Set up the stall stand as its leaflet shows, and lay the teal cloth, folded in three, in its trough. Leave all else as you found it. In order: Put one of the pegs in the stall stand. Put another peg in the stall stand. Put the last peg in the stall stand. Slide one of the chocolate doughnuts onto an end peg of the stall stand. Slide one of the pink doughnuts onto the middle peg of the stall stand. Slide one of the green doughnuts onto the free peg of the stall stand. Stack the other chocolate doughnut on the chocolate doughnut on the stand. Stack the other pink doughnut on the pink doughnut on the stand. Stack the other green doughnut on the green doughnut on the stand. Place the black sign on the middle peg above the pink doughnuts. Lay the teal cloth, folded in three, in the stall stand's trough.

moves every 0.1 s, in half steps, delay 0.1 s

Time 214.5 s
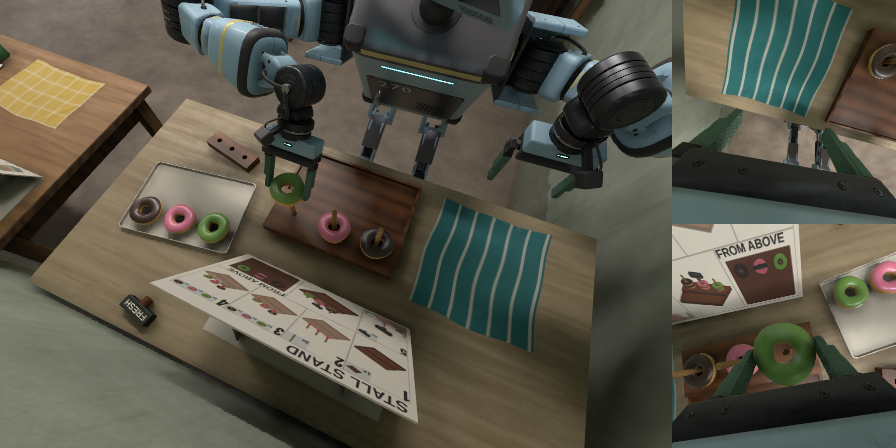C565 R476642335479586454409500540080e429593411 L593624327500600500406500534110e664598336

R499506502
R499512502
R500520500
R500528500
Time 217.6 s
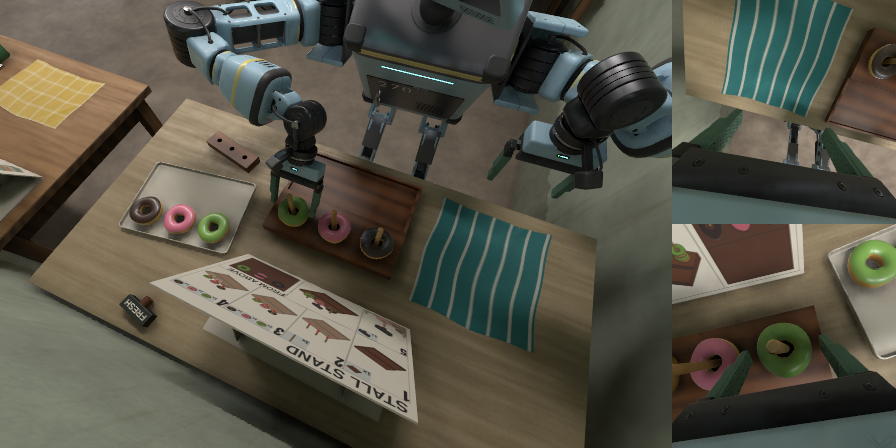C565 R477662337480586454408500540094e427603409 L593624327500600500406500534110e664598336

R504422522
R485424519503504499500
R463436511503508499500
R440462499500512500500
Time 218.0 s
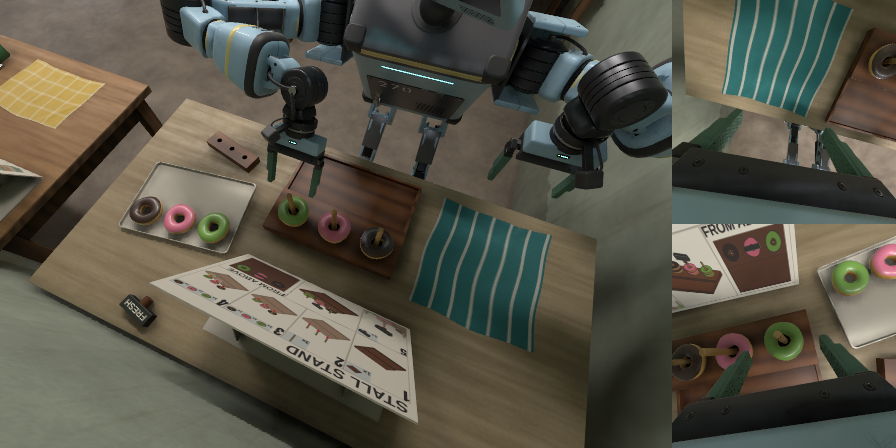C565 R476646341479586454409500541094e427595415 L593624327500600500406500534110e664598336

R422486490500514500504
R414500487500514500500e486510534
R414504487500516500497
R416506491499516502500
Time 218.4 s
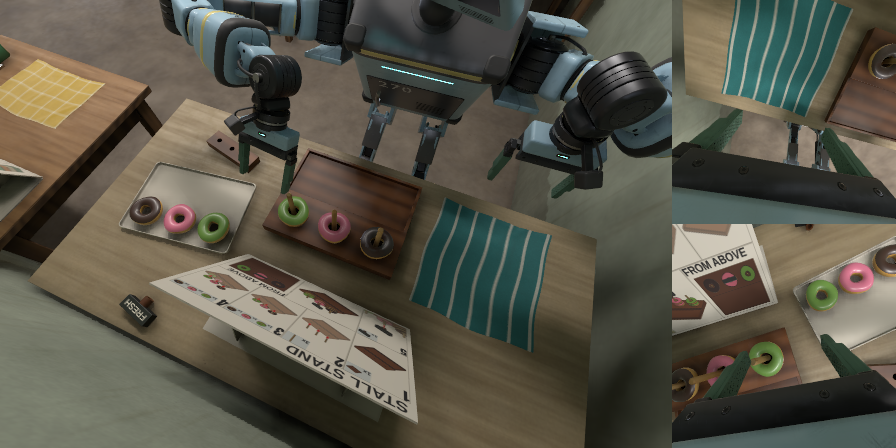C565 R458641340475587457414500551098e423596424 L593624327500600500406500534110e664598336

R417510494499516502500
R415512497500516500508
R413512498500516500500
R415514500500516500500e494510520
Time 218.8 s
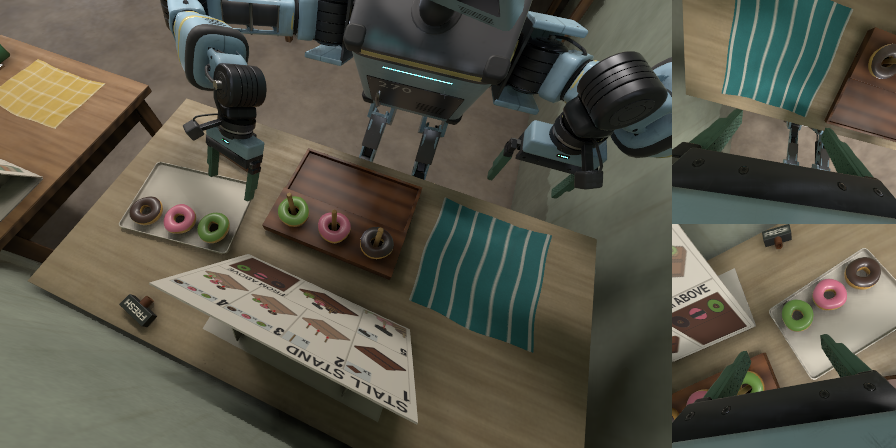C565 R442643339470587460420500560098e421600428 L593624327500600500406500534110e664598336

R417516501499516502500
R416516502499516502500
R414518504500516500500
R418516502500516500500
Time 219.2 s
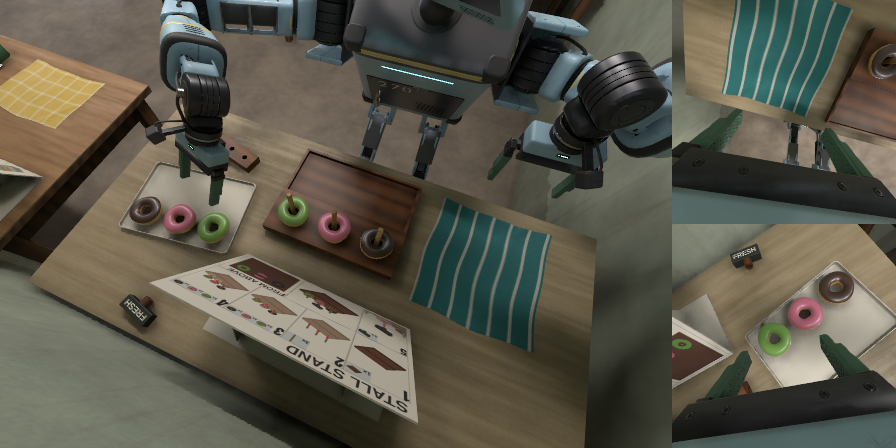C565 R423647339465587464428500569096e419603433 L593624327500600500406500534110e664598336

R418518502500516500503e499506502
R418516502499516502500e500500500
R416514502499516502497
R416516502500516500500
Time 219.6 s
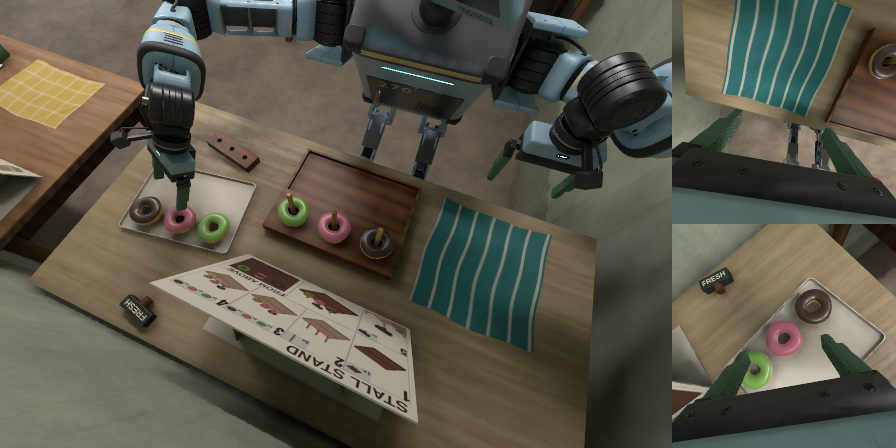C565 R405650339461587468437500578099e419605434 L593624327500600500406500534110e664598336

R416520502500516500500
R421528501499516502500
R430534503499514502500
R456534501500508500500
